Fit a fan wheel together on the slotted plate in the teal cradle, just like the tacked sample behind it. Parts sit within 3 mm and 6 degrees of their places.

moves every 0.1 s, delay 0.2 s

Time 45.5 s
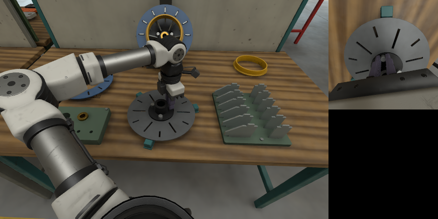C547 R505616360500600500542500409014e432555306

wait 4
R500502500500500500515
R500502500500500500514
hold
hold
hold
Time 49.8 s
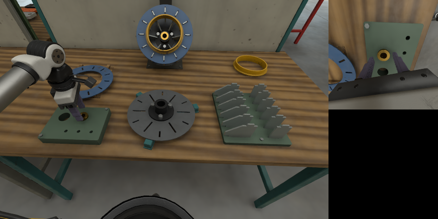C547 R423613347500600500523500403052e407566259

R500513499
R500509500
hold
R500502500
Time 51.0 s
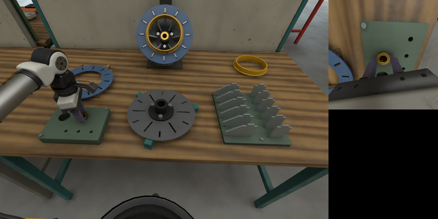C547 R423618347500600500523500403036e407568258

hold
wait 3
R500495500
R500489500
R500483500
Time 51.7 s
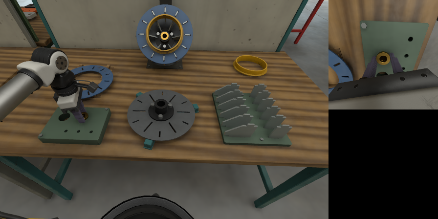C547 R423618347500600500523500403036e407568259

R500479500
R500475500
R502472500500501500500
R509470501
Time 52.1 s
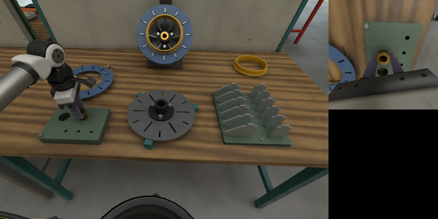C547 R423611347500600500523500403036e407565259

R518470502500501500500e507471504
R528474504500502501500
R537480504500503500500
R544487505
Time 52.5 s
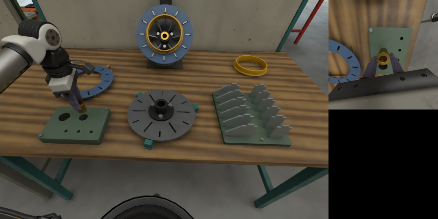C547 R427599347500600500522500402036e409556260

R548492505500502500500
R551497505500503500500
R551500506500503500500
R551500506500502500500e510499527
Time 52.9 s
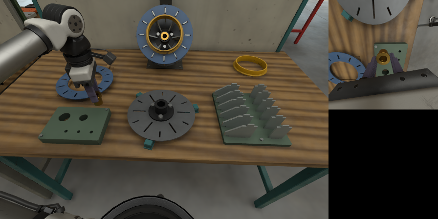C547 R445593349500600500518500402036e412550267

R550499505500502499500
R548500505500502499500
R545499505500502500500
R542500504500502500500
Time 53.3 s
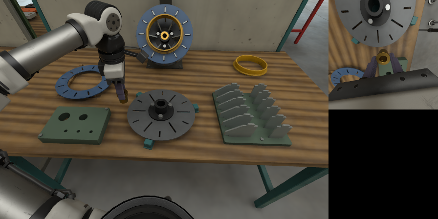C547 R469593352500600500514500401036e418548281

R539500504500502500500
R534500503500502499500
R529500503
R523504502500501500500
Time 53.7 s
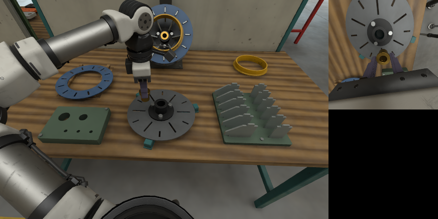C547 R485593354500600500512500401036e423546289

R518508502
R511510501501501500500
R504511501
R501507500
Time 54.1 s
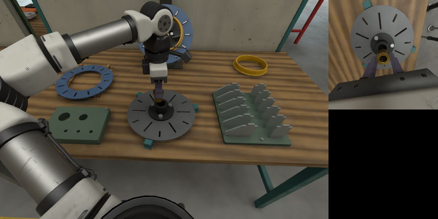C547 R495595355500600499510499401036e428545296

hold
hold
hold
hold
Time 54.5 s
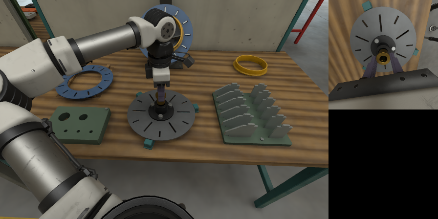C547 R497598355500600500509500400036e428546297

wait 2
R500501500
R500503500
R500505500
R500504500
R500504500
R500504500
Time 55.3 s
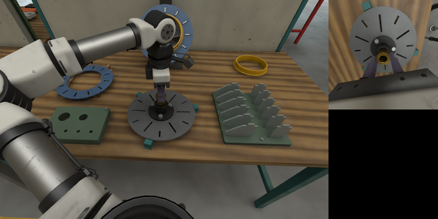C547 R497599355500600500509500400036e428547297

R500504500
R500504500
R500504500
R500504500
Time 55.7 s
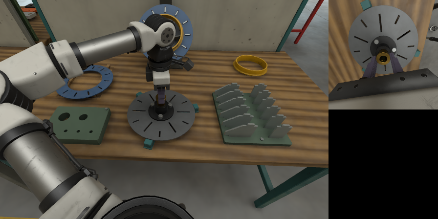C547 R497601355500600500509500400036e428548297

R500505500
R500505500
R500505500
R500504500
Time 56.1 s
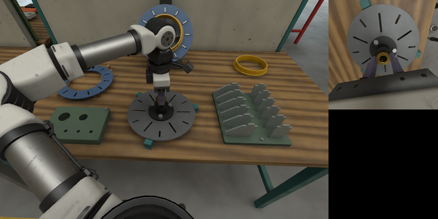C547 R497604355500600500509500400036e427549297

R500504500
R500504500
R500505500
R500504499
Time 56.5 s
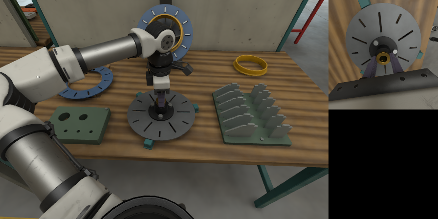C547 R497605355500600500509500400036e427550297

R500502499
hold
R500501500
hold
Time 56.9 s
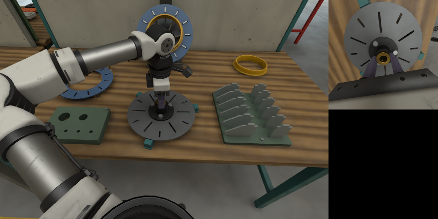C547 R497607355500600500509500400036e427550298

hold
hold
hold
R500501500500500500514
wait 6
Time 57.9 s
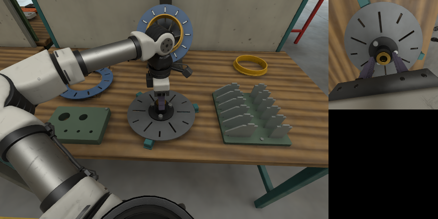C547 R497607355500600500509500400050e427551297

hold
R500492500
R501483500500501500500
R507476498
R516476495500501500468
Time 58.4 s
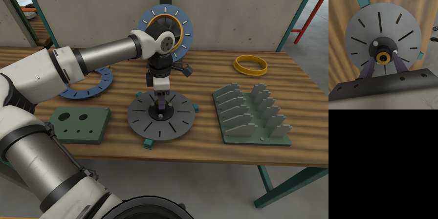C547 R497605355500600500509500400050e427550297

R528481490500502500500
R538488486
R545495483499502500500e520504525
R548499481499502500500
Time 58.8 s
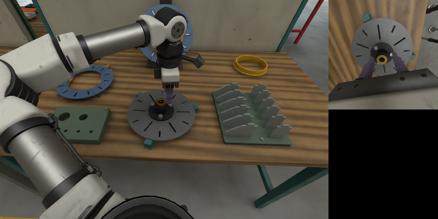C547 R506596352500600501507501400050e431545299

R549501481500502500500e527501526
R549500481500503500500
R549500482
R549501482500502500500e535507527
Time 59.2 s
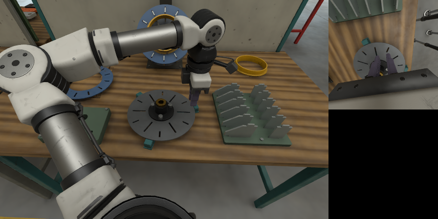C547 R526596344500600500504500400018e441545310

R548500482500502499500
R548501483500503499500
R547500483
R545500483500502500500
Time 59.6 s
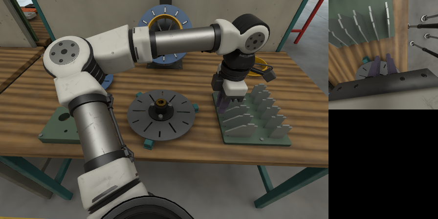C547 R547596337500600500501500400018e456546320

R539504486500502500500
R531509489
R519514493500501499500
R508516497500501499500
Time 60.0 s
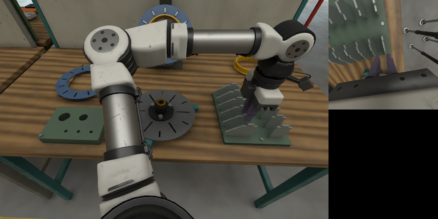C547 R565597330499600500498500400018e473543326

R502511499
hold
hold
R500500500
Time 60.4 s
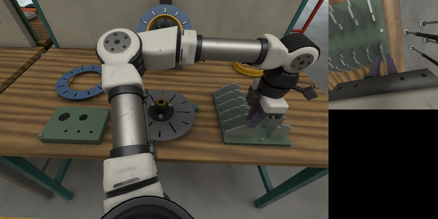C547 R568602329500600500497500400018e478545328

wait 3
R499507501
R499515501500501500500e499511504
R500523501
R500526500
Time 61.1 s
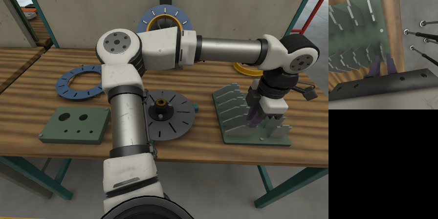C547 R568603329500600500497500400018e478546328

R500522500
R500515499
R500508499
hold
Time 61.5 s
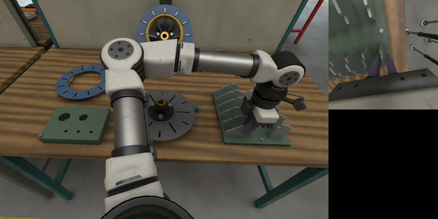C547 R568613329500600500496500400018e478551330

hold
R500500500500500500482
hold
hold
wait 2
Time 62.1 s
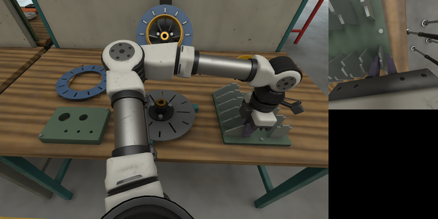C547 R568615329500600500496500400018e478552331

hold
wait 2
R500494500
R500488500
R500483500
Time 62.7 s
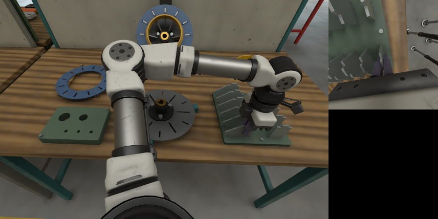C547 R568615329500600500496500400005e478552331

R500478500
R500474500
R500471500
R498467502
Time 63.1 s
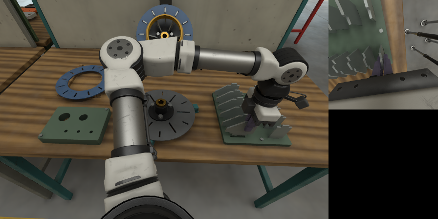C547 R568609329500600500496500400005e477549330

R493465504
R481471510
R469480517
R460490522
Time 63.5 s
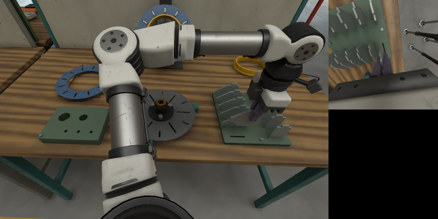C547 R567595330500600500496500400005e476544327

R456496525
R454499525
R454499525
R456501524
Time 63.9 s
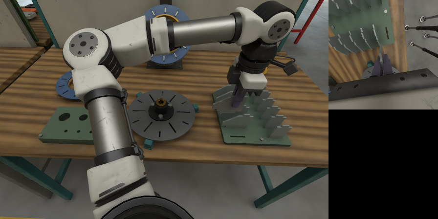C547 R549590340500600500496500400005e459545321

R459504523
R464510520
R470515516
R478520512
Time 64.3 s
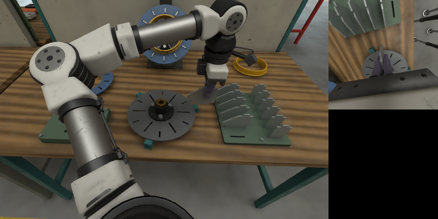C547 R532590348500600500496500400005e449548317

R486524507
R493524503
R497521501
R499517501
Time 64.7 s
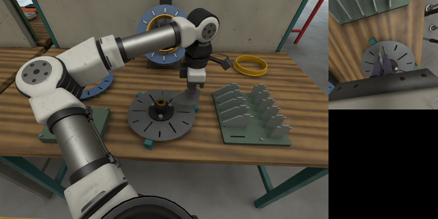C547 R522599354500600500496500400005e442554314

R500513500
R500507499
hold
hold
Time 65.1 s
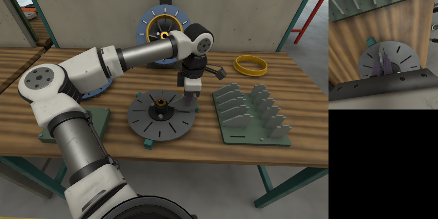C547 R522607354500600500496500400005e441558315

hold
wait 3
R501501501500499500500
R501502501
R500501501500499500500
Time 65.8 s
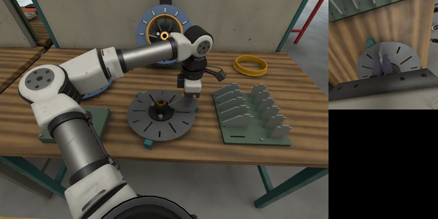C547 R522608354500600500496500400005e441558315

R500500500
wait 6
R499500500
R499501500
R500502500
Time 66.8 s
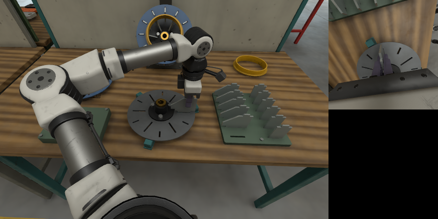C547 R522608354500600500497500400005e441558315

R500502500
R500502500
hold
hold
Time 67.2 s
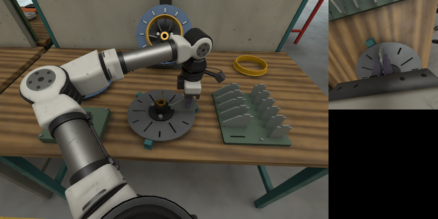C547 R522609354500600500497500400005e441559315

hold
R500501500
R500502500
R500503500
R500503500
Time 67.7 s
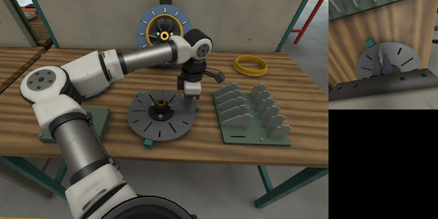C547 R522610354500600500497500400005e440559315

hold
hold
hold
hold
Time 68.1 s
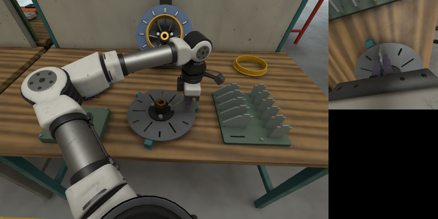C547 R522611354500600500497500400005e440559315

hold
hold
hold
R500501500500500500515
R500501500500500500513
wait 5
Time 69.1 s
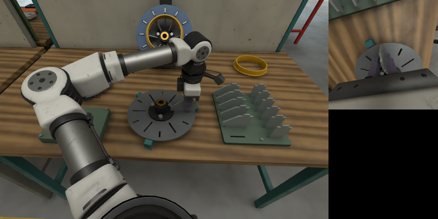C547 R522611354500600500497500400020e440559315

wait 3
R500491500
R501481500
R500472500
R503468499
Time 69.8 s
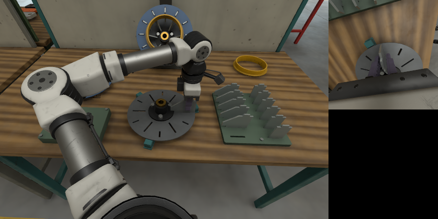C547 R522610354500600500497500400018e441559315

R514470495
R529477490
R541488487
R547497485
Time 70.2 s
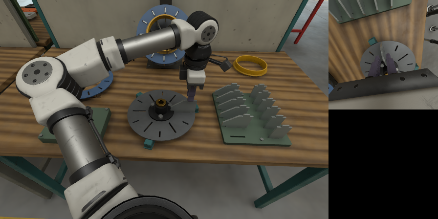C547 R524598354500600500497500400018e443553315

R550501484
R551500484
R550500484
R547501485
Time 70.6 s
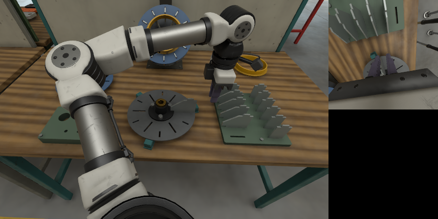C547 R543595347500600500497500400018e457548322

R541506486500501500500
R533511489
R520516494
R508518498
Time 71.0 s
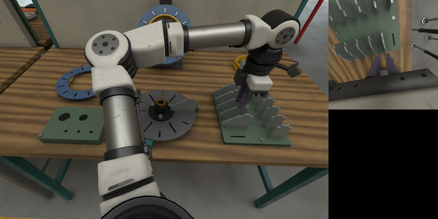C547 R563596341499600500497500400018e474546328

R502512499
hold
hold
hold
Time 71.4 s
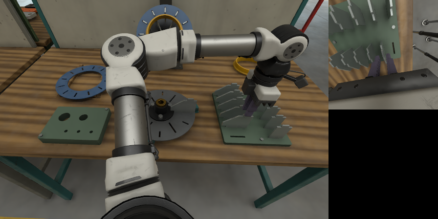C547 R569602339500600500497500400018e479548330

hold
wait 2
R500507500
R499515501
R500523501e498514504
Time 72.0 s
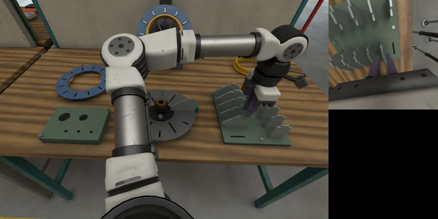C547 R569602339500600500496500400018e479548330

R500526500
R500523500
R500516500
R500508500
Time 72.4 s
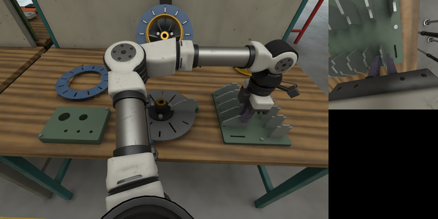C547 R568612339500600500496500400018e479553331

hold
R500500500
R500500500500500500482
hold
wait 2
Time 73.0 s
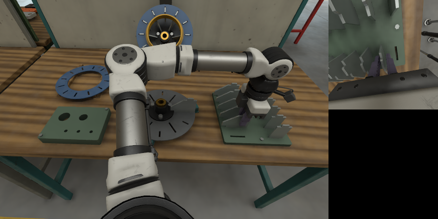C547 R568615339500600500496500400018e478555332

hold
hold
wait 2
R500492500
R500485500
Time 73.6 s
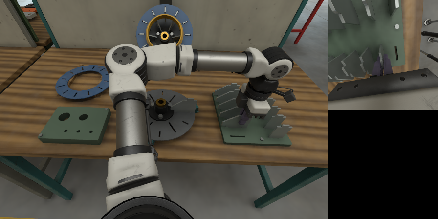C547 R568615339500600500496500400005e478555332

R500477500
R500473500
R500466500
R499462500500499500500
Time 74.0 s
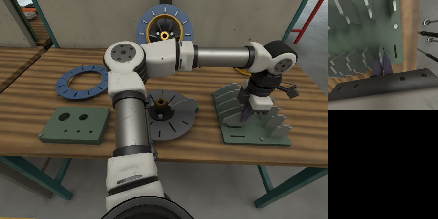C547 R568609340500600500496500400005e478552331

R494461503500494500500
R487463508500488500500
R476474516500484500500
R466486522500482500500
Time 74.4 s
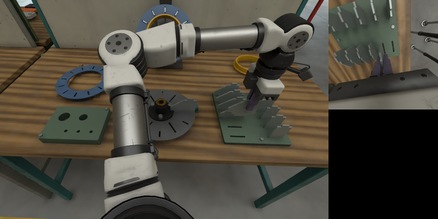C547 R567592341500600500502500400005e477543327

R462495525500481500500
R461498525500481500500
R461499525500482501500
R461499525500482501500
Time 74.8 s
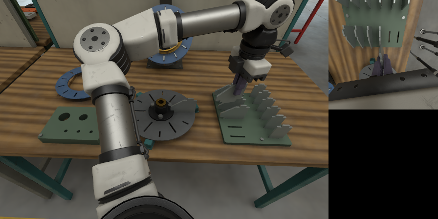C547 R555587348500600500525500403005e468542324

R461500525500481500500
R461500525500481500500
R461500525500481500500
R461500524500482501500
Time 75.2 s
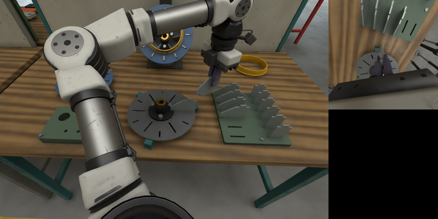C547 R538587359500600500551500414005e458541319

R461499524501482501500
R463500523501482500500
R467508520500483500500
R473518516500486500500
